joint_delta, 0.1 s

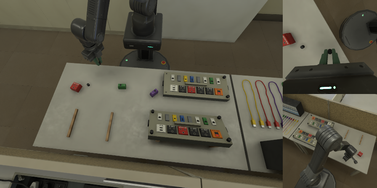R joints 26 35 108 0 37 91, 375 -232 801, 0 0 -100, -89 45 0, 14. Torso joints 380. Base. Camera 843 76 1430, -41 -6 -91, -10 100 -2

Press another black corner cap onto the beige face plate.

R410478550500473495486 B500500500
